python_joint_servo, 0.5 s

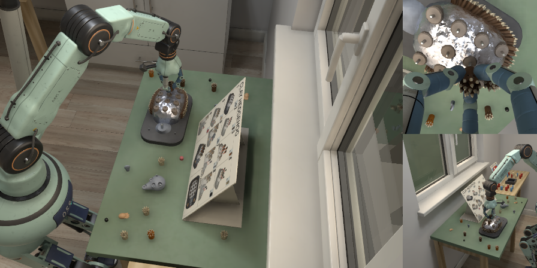R joints -56 37 84 -11 53 -23, 300 473 131, 0 0 -100, 8 100 0, 13, tips 0 -14 146, 13 6 147, -12 8 146. Torso joints 205. Base. Camera 545 -599 1210, -7 62 -78, 99 14 2
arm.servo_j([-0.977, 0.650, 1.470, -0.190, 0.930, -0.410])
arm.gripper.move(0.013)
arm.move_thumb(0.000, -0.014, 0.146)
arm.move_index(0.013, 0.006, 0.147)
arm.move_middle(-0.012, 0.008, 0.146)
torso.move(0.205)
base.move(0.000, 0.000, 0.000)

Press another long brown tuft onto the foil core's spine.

arm.servo_j([-0.973, 0.655, 1.482, -0.186, 0.904, -0.414])
arm.gripper.move(0.000)
arm.move_thumb(0.001, 0.000, 0.139)
arm.move_index(-0.004, -0.004, 0.136)
arm.move_middle(0.002, -0.001, 0.138)
